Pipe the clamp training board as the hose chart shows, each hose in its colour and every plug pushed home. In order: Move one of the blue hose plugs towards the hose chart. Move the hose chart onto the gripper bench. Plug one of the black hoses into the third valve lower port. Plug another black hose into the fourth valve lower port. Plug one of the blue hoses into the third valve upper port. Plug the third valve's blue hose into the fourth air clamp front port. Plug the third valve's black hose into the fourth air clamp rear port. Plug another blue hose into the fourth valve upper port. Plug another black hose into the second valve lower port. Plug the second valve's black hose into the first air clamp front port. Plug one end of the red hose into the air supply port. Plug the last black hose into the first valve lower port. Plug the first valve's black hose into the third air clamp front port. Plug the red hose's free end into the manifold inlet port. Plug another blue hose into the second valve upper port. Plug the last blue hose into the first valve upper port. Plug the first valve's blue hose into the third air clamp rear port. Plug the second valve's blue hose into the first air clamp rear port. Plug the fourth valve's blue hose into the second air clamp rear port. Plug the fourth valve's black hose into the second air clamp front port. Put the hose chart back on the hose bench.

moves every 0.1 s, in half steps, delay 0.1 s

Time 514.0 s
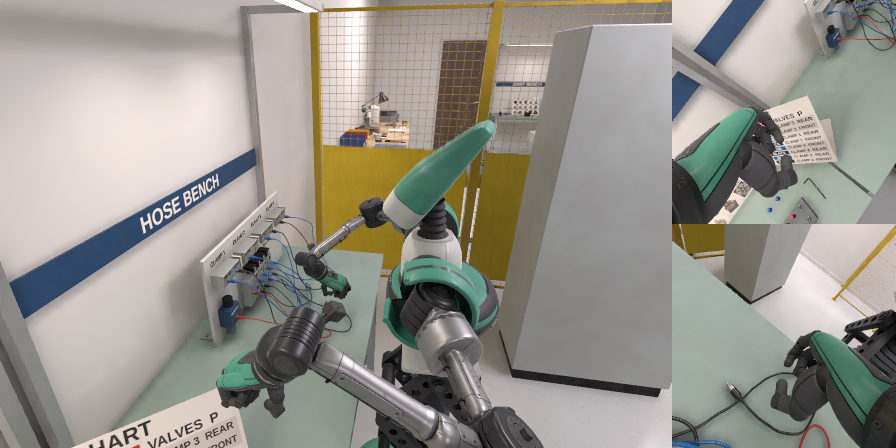C524 R499708545499598520600500506010t517529606i518565607m506543574r490540566l478539560e536638580 L468630358499600499580500439010t518471606i518435607m506457574r490460565l479461559e554629335

R492516511500514500500t500502499i500498499r500500499l501500499e495496498
R482530522500528500500t500501500i500499500r500500499l501500500e492494497
R477536529500534500500t500502499i500498499l500500499e491500495
R475538530500536500500t500499501i500501501r500500501l500500501
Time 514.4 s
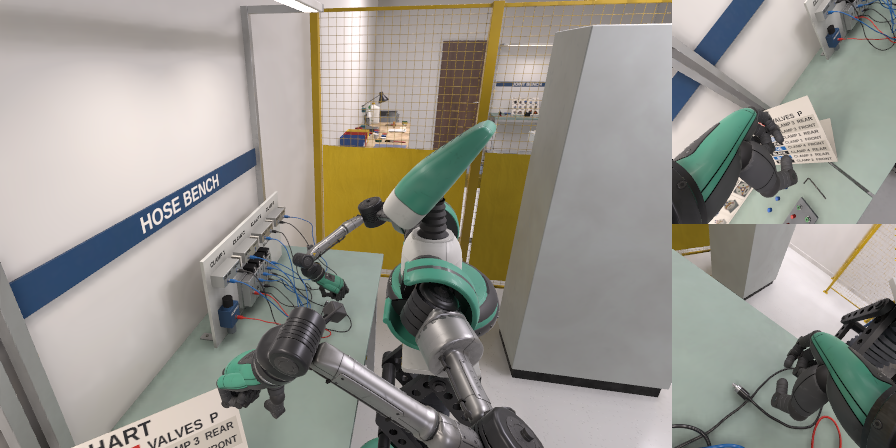C524 R496713548503598520600499490008t517531606i518563607m506543574r490540566l479539559e534638580 L468630358499600499580500439010t518471606i518435607m506457574r490460565l479461559e554630335

R479540530500536500500t500502500i500498500m500500499r500500499l500500499
R479540530500536500500t500500501i500500501m499500500r500500501l500500501
R478540528501536502500
R479536526501534502500t500499500m500500501
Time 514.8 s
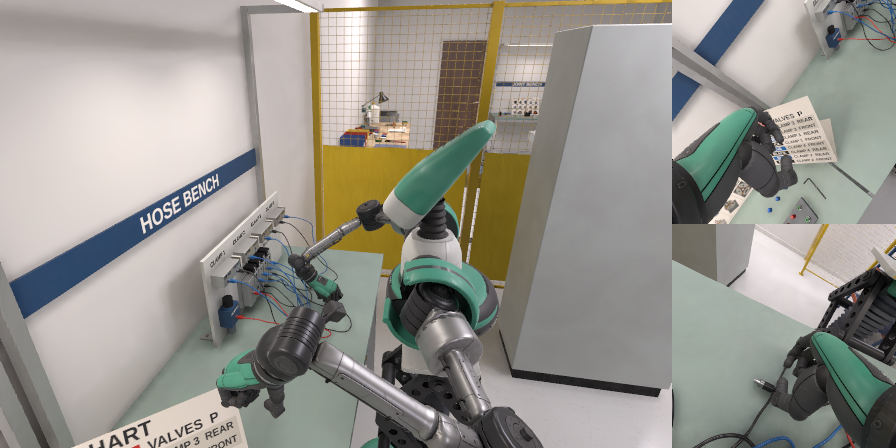C524 R492721555508598519594499465007t517531606i518563608m506543574r490540566l478539560e533641578 L468630358499600499580500439010t518471606i518435607m506457574r490460565l479461559e554630335

R486522518501520502500
R496508506500508500500
R500500500
hold
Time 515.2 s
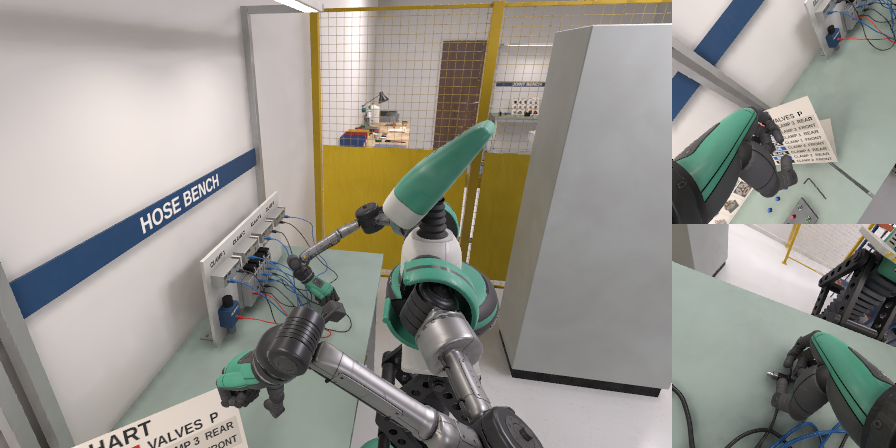C524 R490724557510598518590499456008t517531606i518563608m506543574r490540567l478539560e532642577 L468630358499600499580500439010t518471606i518435607m506457574r490460565l479461559e554630335

hold
R498502501500498500500
R498508501500496500500
R498516501501494502500
R500520500501494502500
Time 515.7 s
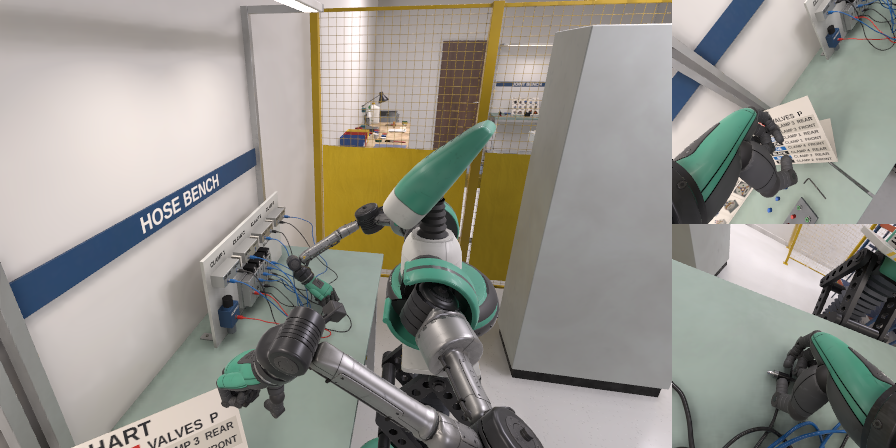C524 R490726557509598519591500458008t517531606i518563608m506543574r490540567l478539560e532643577 L468630358499600499580500439010t518471606i518435607m506457574r490460565l479461559e554630335

R500514500
hold
hold
Rt500502500i500497500
Rt500505500i500495500
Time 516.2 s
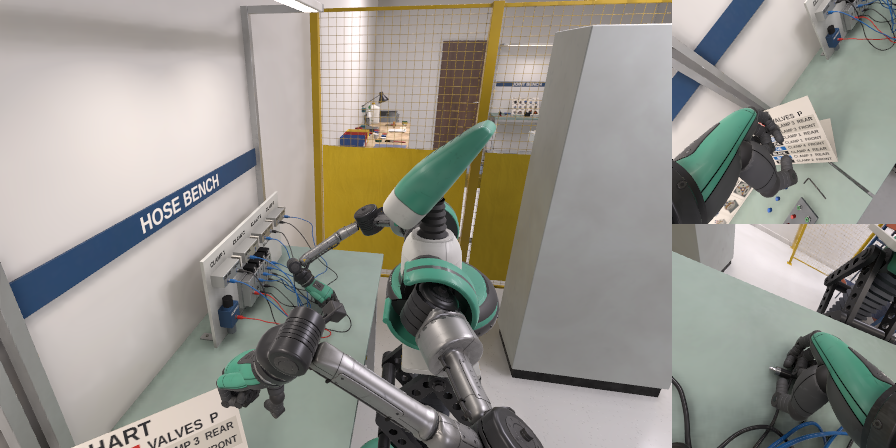C524 R490727557508598519591500459008t517531606i518563608m506543574r490540567l478539560e531644576 L468630358499600499580500439010t518471606i518435607m506457574r490460565l479461559e554630335

hold
Ri501495500
Rt500497500i500499500
Rt501505497i502493496m500500498r500500498l501500498
